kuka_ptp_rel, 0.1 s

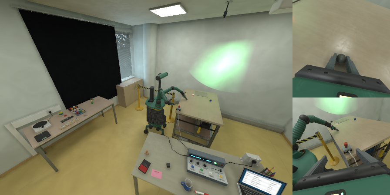R joints 63 5 7 111 50 100 54, 361 -289 359, 39 78 -49, 89 -45 -3, 110. L joints 24 53 -9 72 58 29 109, 706 472 106, 66 2 -75, 3 -100 0, 34. Torso joints 567. Base. Camera 378 -2002 1377, -28 84 -47, 95 31 0

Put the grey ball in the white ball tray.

L: PTP_REL {A1 -0.42, A2 -2.29, A3 -0.89, A4 1.37, A5 -0.58, A6 0.51, A7 1.20}
L: GRIP(0.6)
